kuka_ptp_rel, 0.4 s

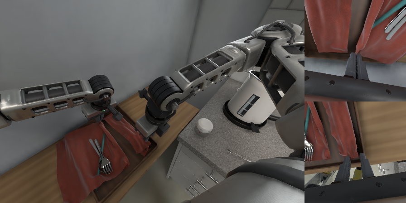R joints 97 43 -108 137 -104 69 -106, 305 -95 79, 12 16 -98, 39 -91 -10, 23. L joints 83 15 -99 90 -115 94 -80, 481 75 44, 25 31 -92, -42 89 18, 2. Torso joints 483. Base. Head -22 45. Camera 115 -31 449, 66 -27 -71, -37 -93 0

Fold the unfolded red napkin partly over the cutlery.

L: PTP_REL {A1 0.09, A2 -6.27, A3 -2.58, A4 -7.75, A5 2.16, A6 5.26, A7 -3.81}
L: GRIP(2.1)
